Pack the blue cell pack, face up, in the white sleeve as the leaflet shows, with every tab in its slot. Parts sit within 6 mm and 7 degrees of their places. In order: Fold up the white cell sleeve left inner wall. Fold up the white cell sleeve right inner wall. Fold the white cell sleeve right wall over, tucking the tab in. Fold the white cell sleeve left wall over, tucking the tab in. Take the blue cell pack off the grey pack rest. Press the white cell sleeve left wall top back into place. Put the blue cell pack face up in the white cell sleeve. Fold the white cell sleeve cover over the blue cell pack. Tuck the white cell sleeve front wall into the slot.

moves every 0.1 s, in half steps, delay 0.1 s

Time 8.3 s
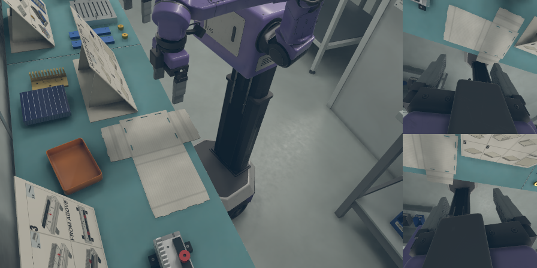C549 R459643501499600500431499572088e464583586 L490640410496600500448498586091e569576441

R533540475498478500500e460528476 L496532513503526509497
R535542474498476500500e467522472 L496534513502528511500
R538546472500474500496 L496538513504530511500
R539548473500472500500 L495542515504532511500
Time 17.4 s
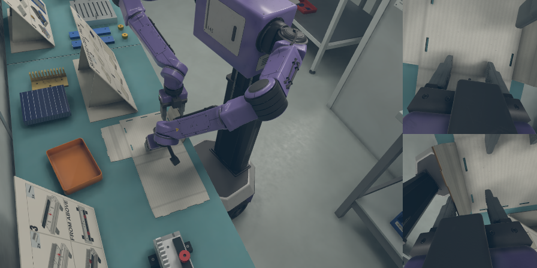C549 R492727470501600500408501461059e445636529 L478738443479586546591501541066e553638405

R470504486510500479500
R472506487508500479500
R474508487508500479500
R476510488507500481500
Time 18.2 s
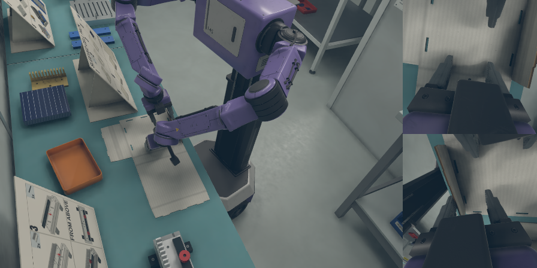C549 R484729466524596510411526462059e442645533 L478738443479586546591501541066e553638405

hold
hold
hold
hold
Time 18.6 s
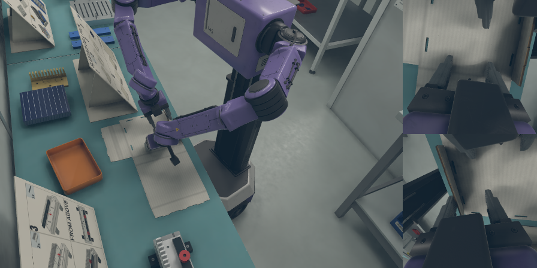C549 R483730466528595512412530462059e443647533 L478738443479586546591501541066e553638405

hold
hold
hold
R498492500
R500480500499500504500
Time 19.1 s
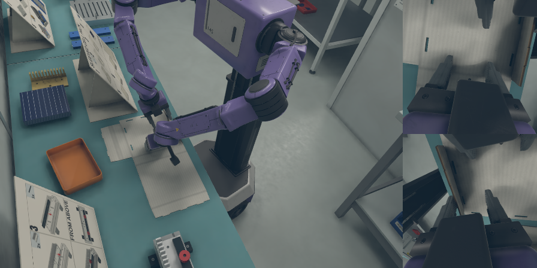C549 R483729466528595512412530462059e443646533 L478738443479586546591501541066e553638405

R500466500499500506500e494478509
R500460500499500506500
R498464500497500506500
R494472501497500508503
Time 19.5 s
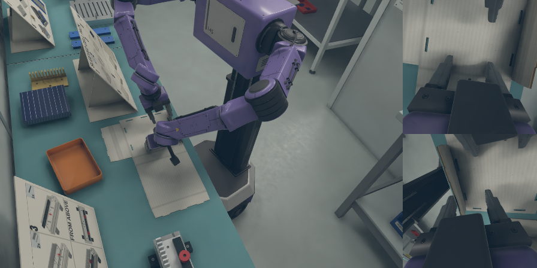C549 R483724466525596511411527462059e442644534 L478738443479586546591501541066e554638405

R486484498497500508500
R476494496499500508503
R459502491499500508500
R444506486497500508500
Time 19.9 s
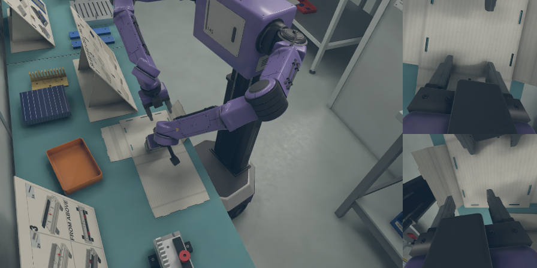C549 R481721466520598509410522462065e441640535 L478738443479586546591501541066e554638405

R429508479497500508500e495510505
R419510475496500509505
R419510473496500509500
R422512472496500509500
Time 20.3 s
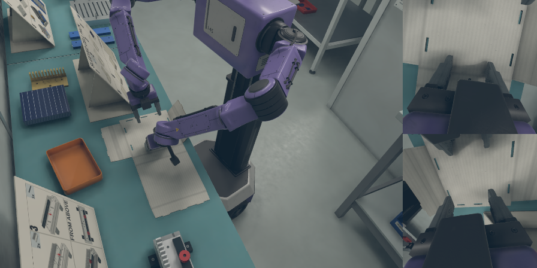C549 R467722462515599506409516461070e441641536 L478738443479586546591501541066e553638405

R428514471497500508500
R432518470499500506505e508522487
R435522466499500506500
R440526463497500506500
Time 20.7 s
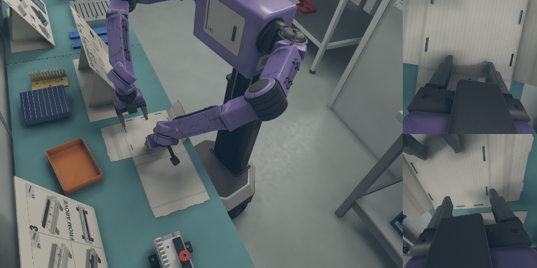C549 R457725458511599505409513461075e442642534 L478738443479586546591501541066e553638405

R442528461
R446530464497500506503
R451532467
R459534470497500506500
